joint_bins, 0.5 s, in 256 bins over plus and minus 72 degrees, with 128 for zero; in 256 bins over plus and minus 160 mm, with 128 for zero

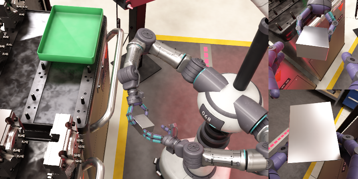R joints 128 69 68 110 143 43 -152, 358 -139 952, 36 82 -44, 92 -23 33, 45, tips 0 -28 96, 8 28 97, -8 29 97. L joints 133 22 56 88 18 -38 -11, 359 -65 986, 2 -93 -37, -92 12 -37, 71, tips 0 42 96, 8 -41 97, -8 -41 97. Torso joints 146. Camera 768 267 1940, -40 -43 -81, -76 65 3

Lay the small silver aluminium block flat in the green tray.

142 141 123 124 108 133 158 94 128 128 128 128 128 128 128 128 128 144 149 120 138 123 113 134 251 128 129 128 128 127 128 128 127 128 128
